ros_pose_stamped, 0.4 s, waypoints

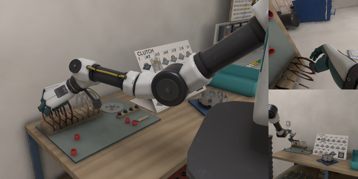R 724 -181 111, 67 -23 -71, 33 94 0, 11, tips 15 34 124, 24 60 125, 6 60 125, -10 40 66, -22 39 59. Base. Camera 84 389 512, 42 -83 -37, -89 -46 -1
pose: {position: {x: 0.7244, y: -0.1813, z: 0.1112}, orientation: {x: 0.156, y: 0.910, z: -0.063, w: 0.378}}
gripper: {position: 0.0112}
thumb: {thumb_x: 0.0146, thumb_y: 0.0337, thumb_z: 0.1239}
index: {index_x: 0.0238, index_y: 0.0597, index_z: 0.1247}
middle: {middle_x: 0.0062, middle_y: 0.0601, middle_z: 0.1251}
ring: {ring_x: -0.0101, ring_y: 0.0403, ring_z: 0.0661}
little: {little_x: -0.0216, little_y: 0.0390, little_z: 0.0593}
base: {forward: 0.0000, left: 0.0000, turn_left: 0.000}

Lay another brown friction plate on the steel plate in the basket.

pose: {position: {x: 0.7278, y: -0.1820, z: 0.1075}, orientation: {x: 0.156, y: 0.910, z: -0.062, w: 0.379}}
gripper: {position: 0.0110}
thumb: {thumb_x: 0.0147, thumb_y: 0.0345, thumb_z: 0.1239}
ring: {ring_x: -0.0101, ring_y: 0.0404, ring_z: 0.0657}
base: {forward: 0.0000, left: 0.0001, turn_left: 0.000}
